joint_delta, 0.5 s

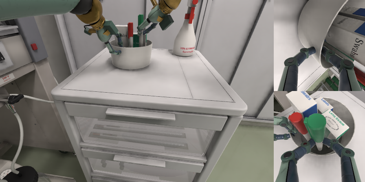R joints -34 89 32 119 -127 36 -52, 449 -330 769, 74 9 -67, 14 -99 3, 7, tips 0 -10 96, 0 8 97. L joints 79 -19 -72 46 -111 51 -8, 475 -266 728, 18 -64 -75, 34 -67 66, 4, tips 0 6 96, 0 -8 97. Torso joints 189. Camera 112 -56 838, 67 -51 -54, -60 -80 0

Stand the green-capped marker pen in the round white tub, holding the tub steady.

R475525468484444450557493t500502499i500497499 L500500500500500499500496t500497499i500503499
